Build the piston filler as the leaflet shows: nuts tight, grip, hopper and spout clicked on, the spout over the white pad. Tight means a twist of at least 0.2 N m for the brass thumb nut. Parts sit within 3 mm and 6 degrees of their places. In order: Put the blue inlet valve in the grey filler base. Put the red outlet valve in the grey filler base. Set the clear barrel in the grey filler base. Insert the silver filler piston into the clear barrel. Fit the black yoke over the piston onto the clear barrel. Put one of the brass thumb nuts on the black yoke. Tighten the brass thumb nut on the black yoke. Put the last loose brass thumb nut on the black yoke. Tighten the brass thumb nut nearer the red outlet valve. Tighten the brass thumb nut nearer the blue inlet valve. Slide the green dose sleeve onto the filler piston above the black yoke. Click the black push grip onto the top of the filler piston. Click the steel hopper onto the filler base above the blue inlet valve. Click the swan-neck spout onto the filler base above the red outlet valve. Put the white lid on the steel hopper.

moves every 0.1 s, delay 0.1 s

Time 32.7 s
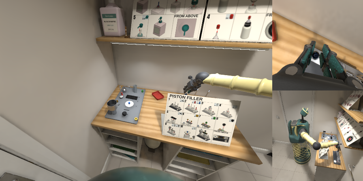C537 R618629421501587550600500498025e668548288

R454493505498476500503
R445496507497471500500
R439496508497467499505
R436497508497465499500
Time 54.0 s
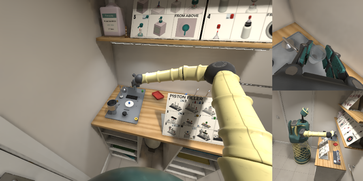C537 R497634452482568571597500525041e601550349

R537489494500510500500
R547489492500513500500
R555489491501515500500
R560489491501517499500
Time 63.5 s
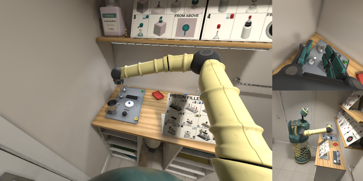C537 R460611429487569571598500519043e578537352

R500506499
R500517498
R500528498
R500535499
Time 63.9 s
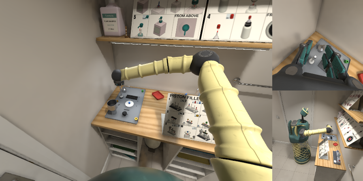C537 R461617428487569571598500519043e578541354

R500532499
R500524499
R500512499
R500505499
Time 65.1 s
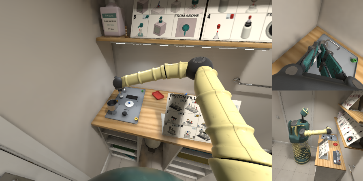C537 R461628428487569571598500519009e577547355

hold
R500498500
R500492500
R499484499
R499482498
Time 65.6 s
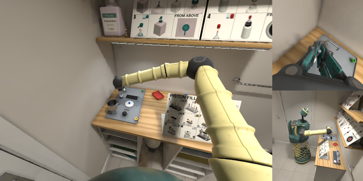C537 R461625428487569571598500519009e577545355

R500484498
R500490499
hold
hold
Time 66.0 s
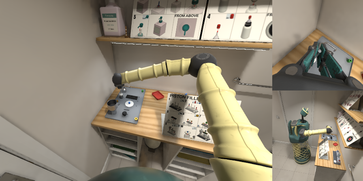C537 R461621428487569571598500519009e578542354

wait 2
R500500500
hold
R500500499
R500500499
hold
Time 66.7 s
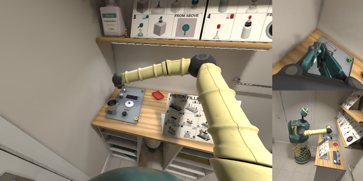C537 R461621428487569571598500519009e578543354

hold
B502500495
B508500481
R502500501 B514500464
B519499451
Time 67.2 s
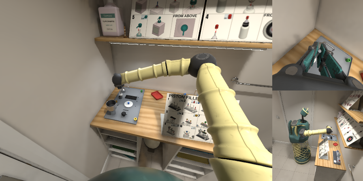C537 R461621428487569571598499518009e581542354

R503500501 B520499449
B516499458
B510500474
R497498497
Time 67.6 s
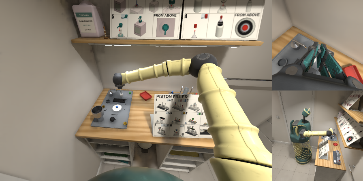C537 R461621428486569571598500519009e579543353

R496499498
hold
hold
hold
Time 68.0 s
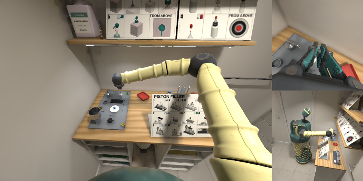C537 R461621428487569571598500519009e578543354

hold
hold
R511496499500502500500
R524492498500503500500
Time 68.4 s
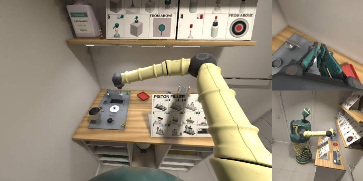C537 R461621428487569571598500518009e579542354

R540488497499505500500
R552488495499507500500
R558488495499508500500
R562488496499509500500
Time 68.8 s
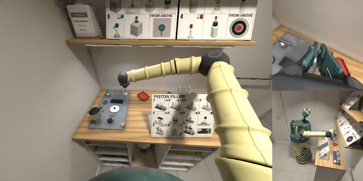C537 R480616426492569572599500510009e595538348

R563487496498509499500
R564487495498509499500
R564487495499509499500
R566486495499509500500e546497473
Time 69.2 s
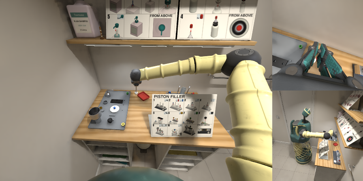C537 R507611424502571571600500498009e614534338

R566486495499509500500
R566486495499509500500
R564486495499509500500
R563485495499509500500
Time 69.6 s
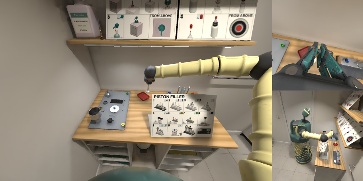C537 R535605422510571569599501485009e633533325

R565487494498509499500
R565489493499509499500e535505467
R564489495499509500500e533508467
R564487497499510500500e531507467
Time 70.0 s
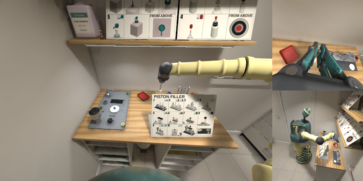C537 R562600419519572567596500473009e649535310

R565485498499510500500
R564485498499509500500
R563486500500509499500
R560488504501510499500
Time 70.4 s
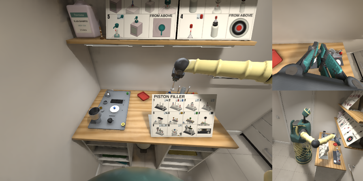C537 R590594419527573562592500460009e660537297

R550493509502509499500
R538497513503508498500
R525501513503506497500
R514504511502504498500
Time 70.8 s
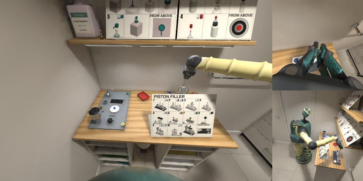C537 R610592423536571561586500449009e662539293

R506504507
R501502503501501499500
R499500502
R498499501
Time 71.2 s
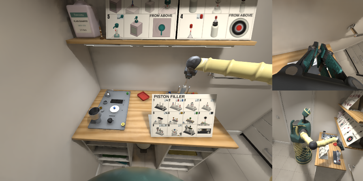C537 R613594425539569561584500446009e662540294

hold
hold
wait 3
R500499499
hold
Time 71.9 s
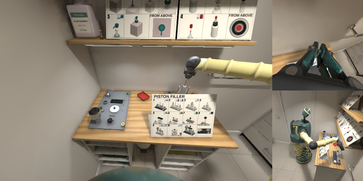C537 R613594426539569561584500446009e662539294

hold
R499499500
hold
R499500499
R499502498
R499502498
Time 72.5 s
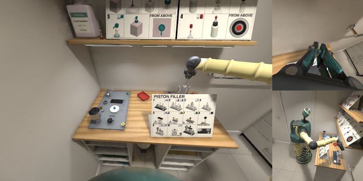C537 R614594425539569561584500446009e662540294

hold
hold
R498502499
R498504499
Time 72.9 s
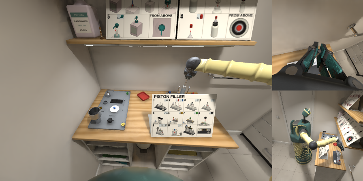C537 R613595425539569561584500446009e662540294

R499507499500499500500e502506500
R499509500e502507501
R500515500
R500521500
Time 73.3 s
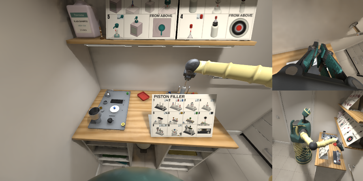C537 R613599425538569561585500447009e663542295

R499524500
R499524500
R499524499
R499523499
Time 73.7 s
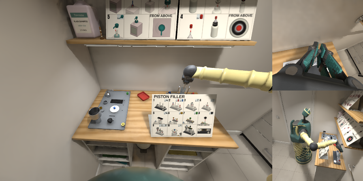C537 R613610425538569561585500447009e663546296

R499519500
R499515500
R499507500500500501500
hold
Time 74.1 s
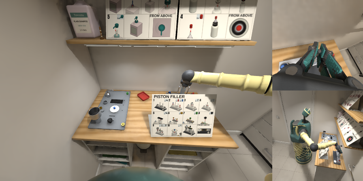C537 R613617425538569561585500447009e662548298

hold
R499501500500500500514
R499501500500500500513
hold
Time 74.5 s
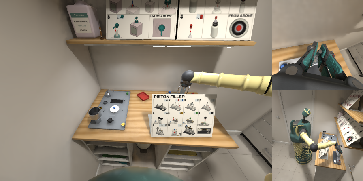C537 R613617425539569561585499447023e662548298

hold
R499497500
R500489499
R501479499
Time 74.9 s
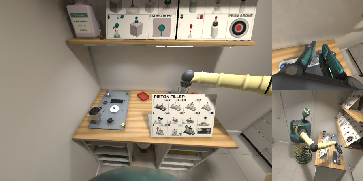C537 R613616425538569561585500447022e663547297

R501470499
R499466500500500500520
R498471500
R498479500
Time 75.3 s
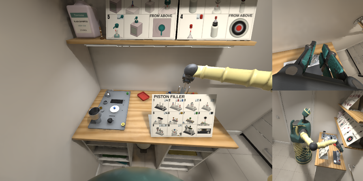C537 R614603425538569561585500447034e663543295

R499489500
R499496500
hold
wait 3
R488500498499496501500e500503501
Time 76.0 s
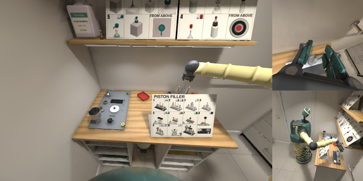C537 R613600425538569561585500447042e662542295

R475501496498492501506e499502502
R460505495498487501500e497500505
R450509494497483501500e496499507
R442513494496480502500e494500510
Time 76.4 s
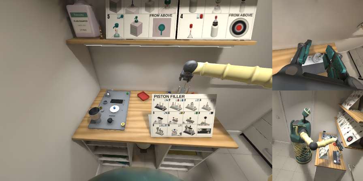C537 R601602424528572564592500460048e661542297

R440515495496478502505
R440517494496478501500
R440517495496478501503
R437517496496477501500
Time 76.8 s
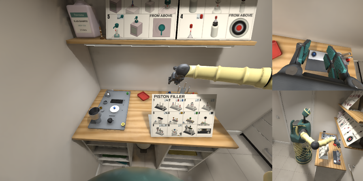C537 R575608421507576565600499490056e656541304

R437517497496477500503
R438518495496477500500e481502525
R440517494496477500503e480504525
R440516494496477500500e476503527
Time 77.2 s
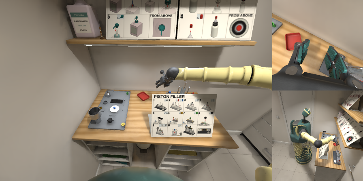C537 R552615419489579560598499520059e650541312

R438516495496477499503e472502529
R437517495496477499500e469504531
R439516496496478499500e467506531
R438517495497477498500e464508532
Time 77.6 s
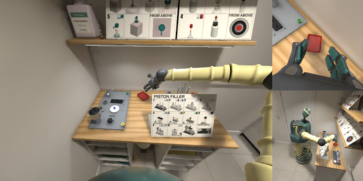C537 R523623417470583546584500554066e634542328

R438518495497477498500e462511532
R439517495497478498500e461515531
R439516495498478497505
R440518495498478497500
